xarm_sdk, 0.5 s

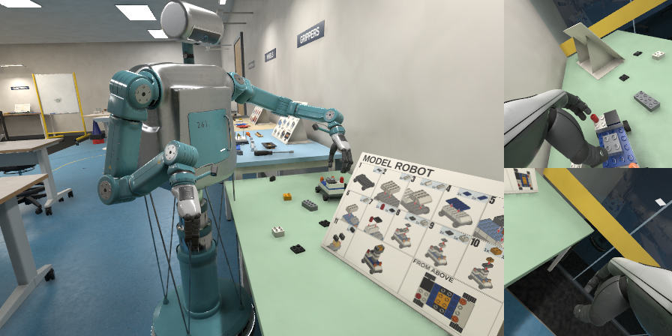R 345 -328 102, 0 0 -100, 71 -70 0, 15, tips 15 26 124, 15 68 125, 7 44 74. L 481 367 130, -15 -15 -98, -84 54 4, 65, tips 15 -9 124, 23 -90 125, 6 -88 125. Base. Camera 825 -777 458, -54 80 -27, 84 55 -4
right.set_servo_cartesian([344.8, -328.2, 101.8, 179.8, 0.0, 45.6])
right.set_gripper_position(129)
right.move_thumb(14.9, 26.1, 124.2)
right.move_index(15.1, 67.7, 125.1)
right.move_middle(6.7, 43.6, 74.3)
left.set_servo_cartesian([481.0, 367.5, 129.6, 177.4, -11.7, -122.3])
left.set_gripper_position(577)
left.move_thumb(15.3, -8.8, 124.3)
left.move_index(23.3, -90.3, 125.2)
left.move_middle(6.4, -87.7, 125.0)
base.move(0.0, 0.0, 0.0)

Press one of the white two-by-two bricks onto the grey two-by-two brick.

right.set_servo_cartesian([344.8, -328.2, 101.7, 179.8, 0.0, 45.6])
right.set_gripper_position(125)
right.move_thumb(14.8, 25.6, 124.2)
right.move_index(14.8, 67.6, 125.3)
right.move_middle(6.6, 43.7, 74.5)
left.set_servo_cartesian([516.8, 410.4, 128.5, 175.7, -7.5, -102.4])
left.set_gripper_position(426)
left.move_thumb(15.4, -18.0, 124.3)
left.move_index(23.3, -78.6, 125.3)
left.move_middle(6.4, -78.5, 125.1)
